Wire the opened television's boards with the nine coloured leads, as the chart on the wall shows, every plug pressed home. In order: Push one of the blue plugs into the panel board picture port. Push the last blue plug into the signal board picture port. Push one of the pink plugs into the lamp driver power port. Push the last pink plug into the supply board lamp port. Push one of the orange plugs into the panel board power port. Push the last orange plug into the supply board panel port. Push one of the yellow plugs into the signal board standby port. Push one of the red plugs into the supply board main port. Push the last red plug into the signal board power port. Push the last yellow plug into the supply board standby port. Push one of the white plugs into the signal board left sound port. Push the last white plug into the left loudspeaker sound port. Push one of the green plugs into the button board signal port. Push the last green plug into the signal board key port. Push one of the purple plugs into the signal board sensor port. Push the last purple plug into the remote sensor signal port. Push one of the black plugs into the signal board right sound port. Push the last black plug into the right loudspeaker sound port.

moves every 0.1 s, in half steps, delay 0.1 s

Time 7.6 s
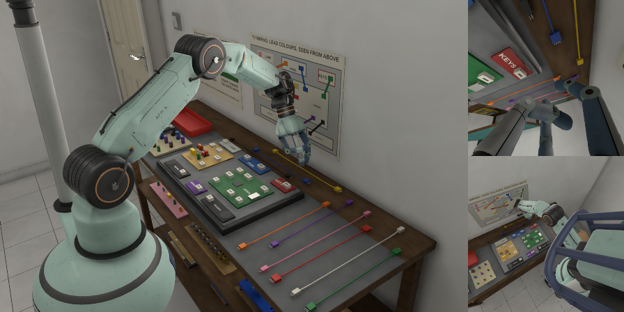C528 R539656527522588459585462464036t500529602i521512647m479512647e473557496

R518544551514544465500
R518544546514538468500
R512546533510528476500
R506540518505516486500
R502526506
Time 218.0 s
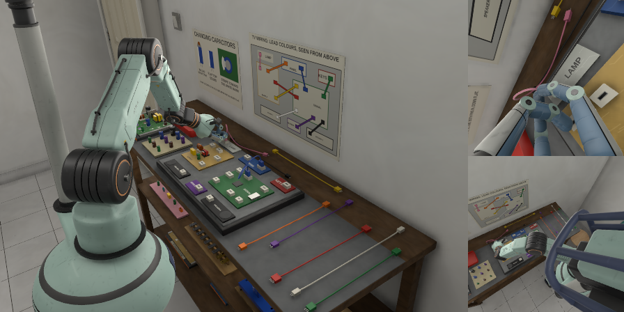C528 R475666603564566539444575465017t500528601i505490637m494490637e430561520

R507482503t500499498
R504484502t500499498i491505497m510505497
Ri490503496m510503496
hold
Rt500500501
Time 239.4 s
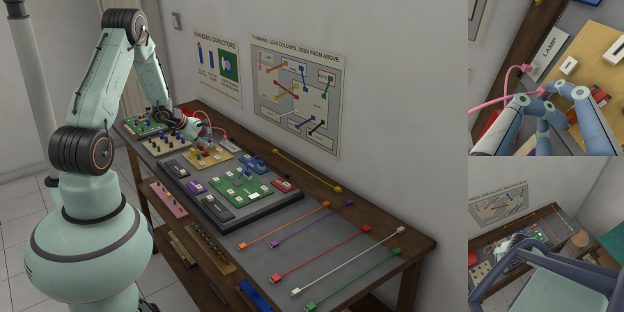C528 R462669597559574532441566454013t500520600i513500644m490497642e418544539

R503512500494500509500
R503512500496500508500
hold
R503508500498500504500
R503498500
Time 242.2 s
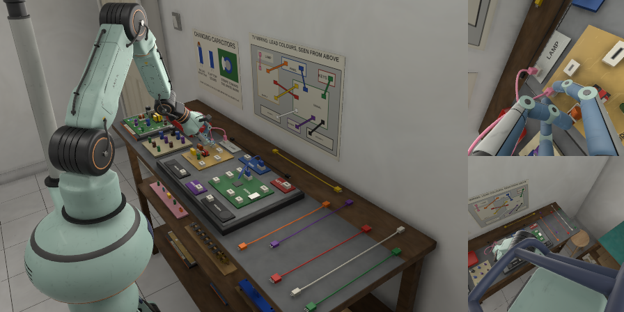C528 R463663596555577533436564458031t500528603i518510646m482511647e419539534

hold
R500500500
hold
R500500500i496498500m503498500
Ri490494496m510494496
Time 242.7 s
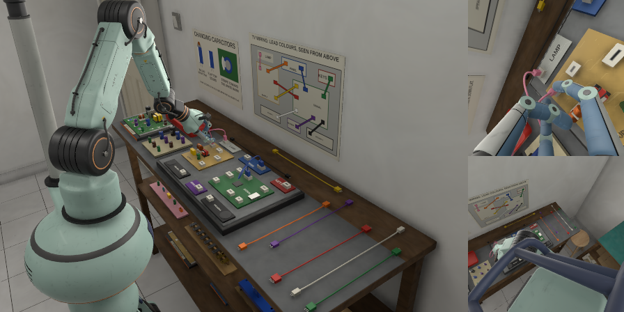C528 R463661596556576534436566460031t500529603i518510646m482511647e418538533

Ri489494495m511493495
Ri489494494m511494494
Ri490495495m510494495
Ri491495496m509495495
Ri491495496m509495495
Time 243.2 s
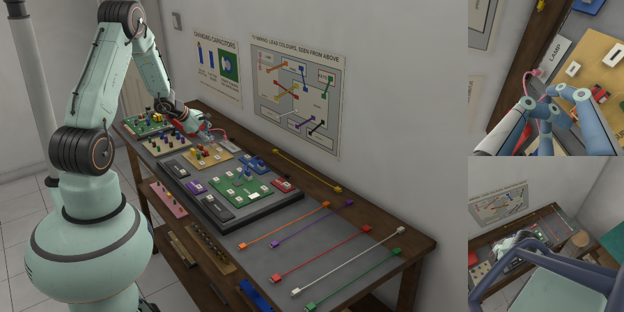C528 R463661596556576534436565460015t500528603i508504642m492504642e418538533

Rt500499498i491496495m510495495
Ri490496494m510496494
Rt500499498i490496494
Rt500500498m511496494
hold
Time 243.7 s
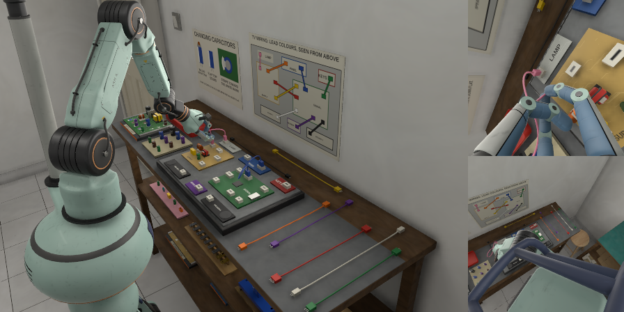C528 R463661596556576534436565460013t500527600i507502642m492502643e419538533

hold
R498504501t500500501
R498510504m511496493
R497518502t500500502i489497494
R497524500m512497493
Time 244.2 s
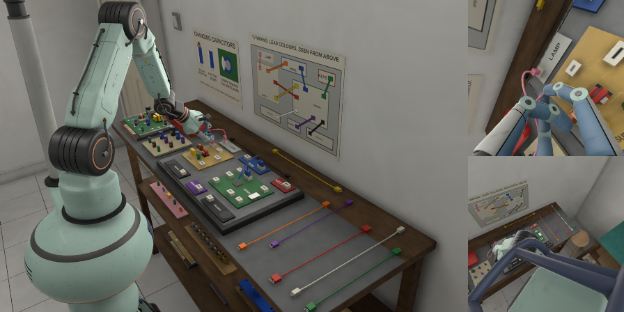C528 R463662597556576534436566460012t500528600i507499641m493499642e419539534

R497524500t500500498i488499494
R499526498
R499524498m513503494
R499522498i488503496
R500520500i488503497
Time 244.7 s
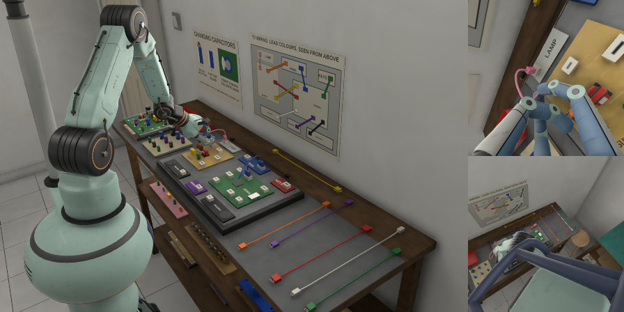C528 R462666597556575535436566461019t500528599i507490637m493490637e419541536

R503514500t500500501i489504498
R504494502i489504499
R508476504t500500502
R508478504i488503497m512505496
R504490502i488503495
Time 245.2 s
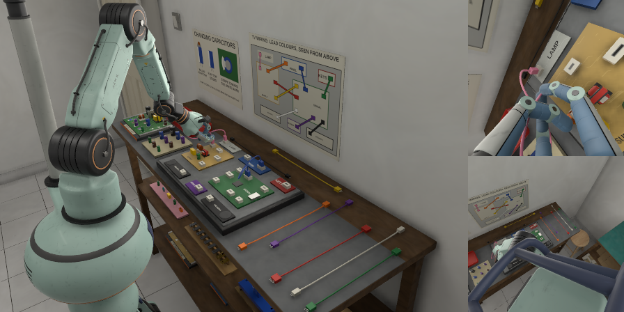C528 R463663597556576535436566460013t500528600i506495641m494496640e419540535

Rt500500498i489502494
hold
Ri501506503m507506501
Ri506509504m493510505
Ri506509503m493508504
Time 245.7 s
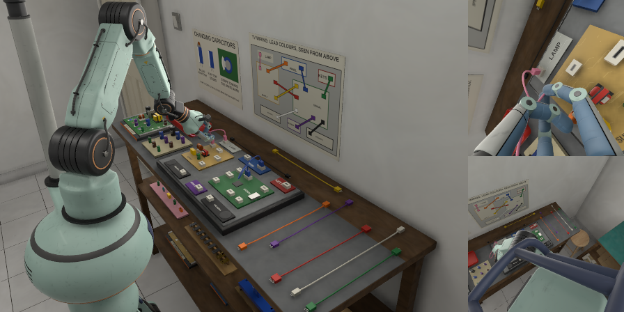C528 R463662597556576534436566460012t500528599i508500643m494501642e419539534

Rt500500501i506507502
Ri507506502m492505502
Rt500500502i508508503m491506503
Rt500500502i509510504m491506503
Ri508512504m495503501
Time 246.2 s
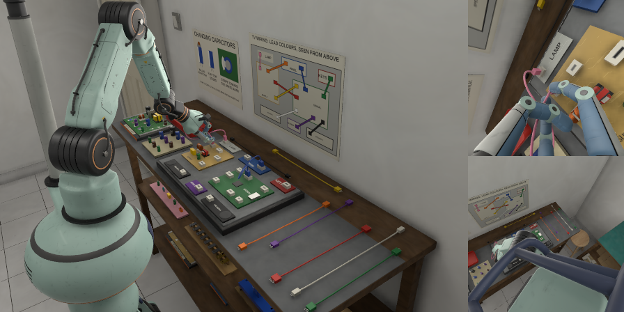C528 R463662597556575535436566460026t500528600i515507645m484509646e418539534

Rt500500498i507510503m498501500
Ri502502501m501499500
Rt500499498i498496499
Ri496494498
hold
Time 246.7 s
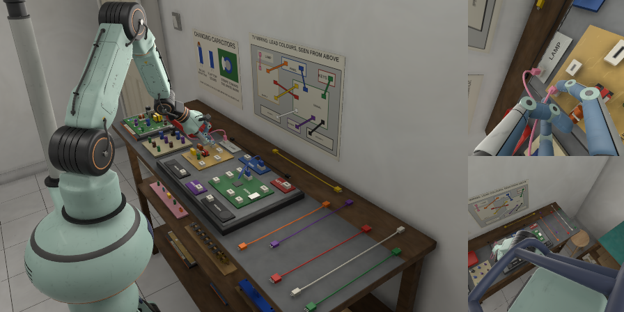C528 R463662597556576534436565460034t500527599i521515648m482511647e419539534

Rt500500501i498497499
Rt500501501
Rt500501502
R500504500t500501503
R500510497
R500514497
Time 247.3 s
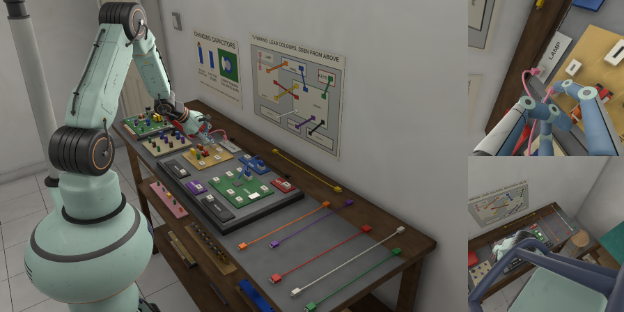C528 R463663597556576534436565460031t500528601i519511647m482510647e419539534

R498514497i499500500
R499510498
hold
hold
hold
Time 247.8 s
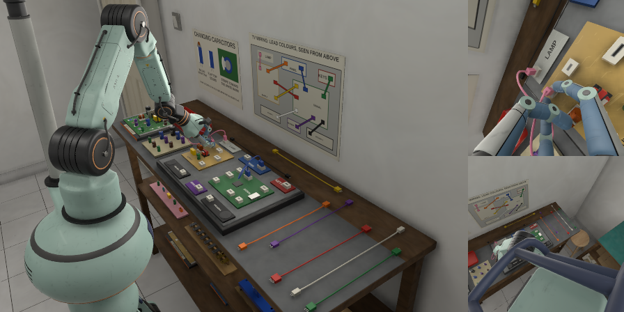C528 R463665597556576534436565460031t500528602i518511647m482510647e419541536

Ri494496500m506496500
Ri486492493m514492493
Ri486492493m514492493
Ri487492492m514492492
R500498500i486493492m514494492
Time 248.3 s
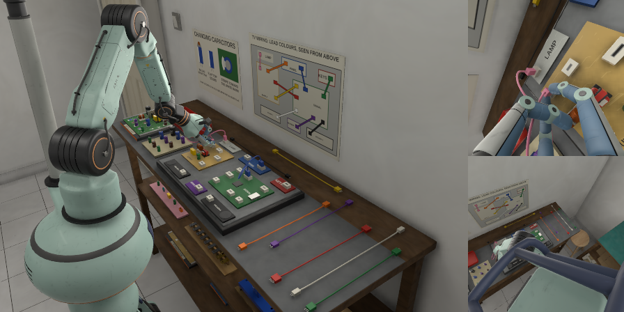C528 R463666597556576534436565460021t500528602i512506645m488505644e419541536

Ri486494492m514495492
Rm514496492
hold
hold
Rt500500497
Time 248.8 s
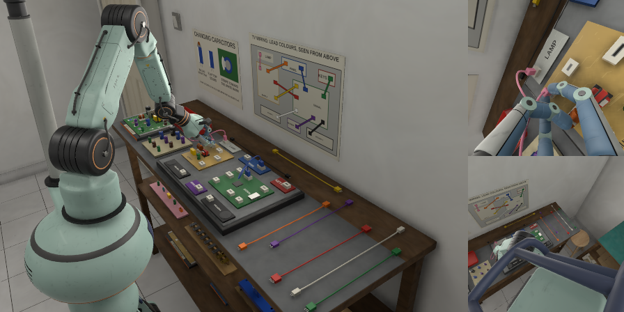C528 R463666597556576534436565460019t500528602i512505644m489504644e419541536

hold
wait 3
R499496498
R500494497
hold
hold
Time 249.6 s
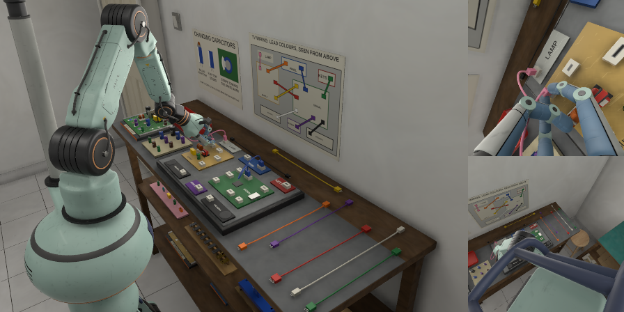C528 R463665597556575535436566460019t500528599i512504644m489503644e419541536

hold
hold
hold
hold
hold
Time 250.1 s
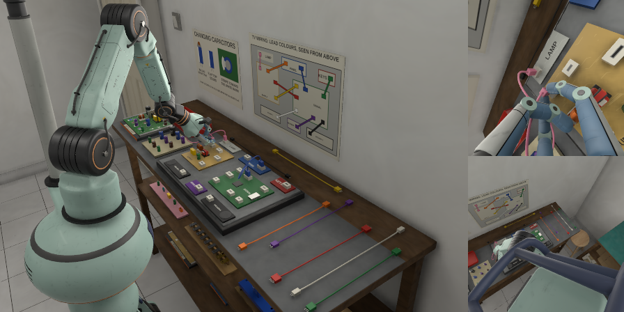C528 R463665596556576534436566460018t500528599i512502644m489502643e419540536

hold
hold
R497496500497500500500
R496492498494502499500
R496492498493502500500
R496494498493502500500
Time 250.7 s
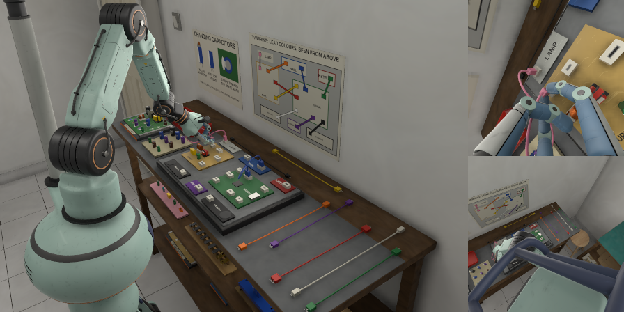C528 R463664596556576533436565459018t500528599i512502644m489502643e418540535

R497500502
R498506504
R501510504
R501508504
R501508504
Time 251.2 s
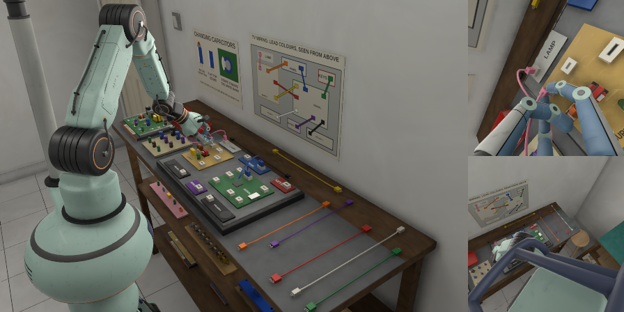C528 R462665596556577530435563458018t500528599i512502643m489502643e418541536

R500506503
R500508500
R499510498
hold
R500506500
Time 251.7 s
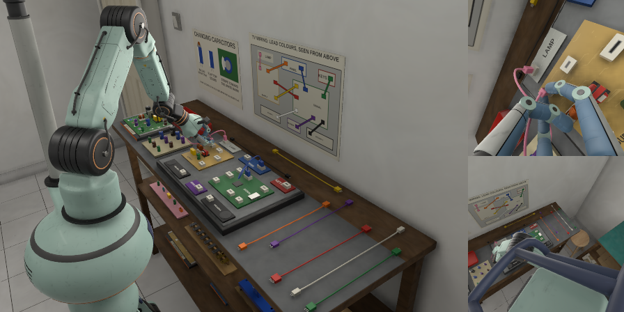C528 R462667597556577530435564458018t500528600i512500643m489501643e418542537

R502506499
hold
hold
hold
R501508502
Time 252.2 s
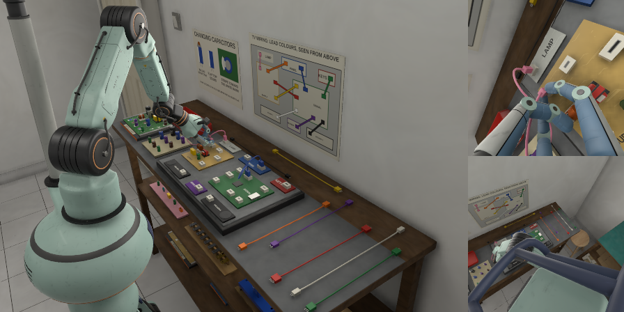C528 R462667596556577530435564458018t500528599i512500642m489500642e418542537

R501512502
R504514502
R504516502
R504518502
R506518501t500500502
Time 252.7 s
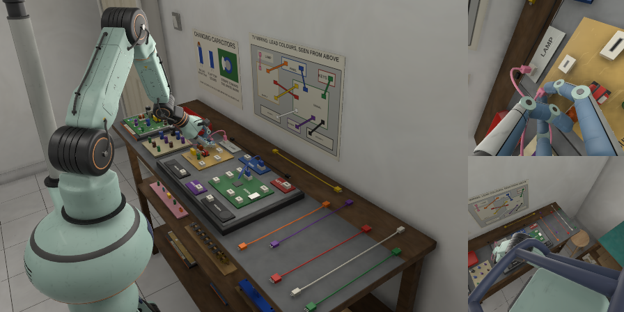C528 R462668597556577530435564458018t500528599i512498642m489498641e418543538

Rt500499499
Rt500497500
Rt500495502
Rt500495502
Rt500499500
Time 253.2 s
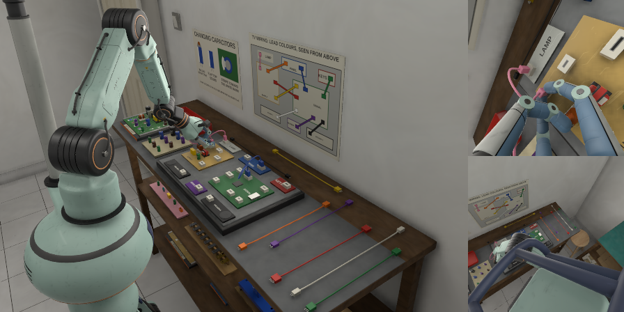C528 R462669597556577530435564458016t500524599i512498641m489498641e419544539

hold
hold
R503500500
R502492499
R503492500
